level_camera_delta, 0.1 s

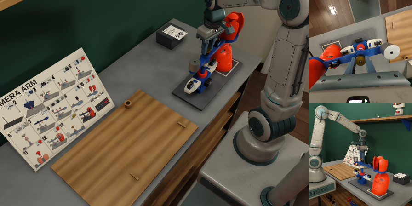R 218 698 844, 0 100 1, -77 1 -64, 28. Base. Camera 946, 0 78 63, 100 0 0

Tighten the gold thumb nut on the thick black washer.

R500500499500499500472 B500500500
